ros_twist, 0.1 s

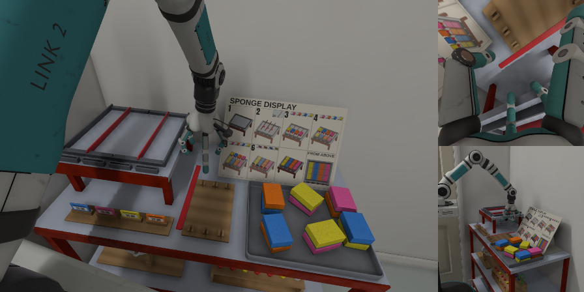R 616 39 148, -2 8 -100, -15 99 8, 83, tips 0 -56 146, 111 -36 131, 29 39 147, -26 36 146, -113 -37 129. Base. Camera 99 -156 596, 76 20 -62, 29 -96 5

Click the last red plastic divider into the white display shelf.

twist: {linear: {x: 0.004, y: -0.001, z: -0.125}, angular: {x: 0.04, y: 0.01, z: 0.01}}
gripper: {position: 0.065}
thumb: {thumb_x: 0.000, thumb_y: 0.035, thumb_z: 0.005}
index: {index_x: 0.000, index_y: 0.000, index_z: 0.000}
middle: {middle_x: -0.022, middle_y: -0.028, middle_z: -0.035}
ring: {ring_x: 0.013, ring_y: -0.021, ring_z: -0.032}
little: {little_x: 0.000, little_y: 0.000, little_z: 0.000}
cmd_vel: {linear: {x: 0.000, y: 0.000}, angular: {z: 0.00}}
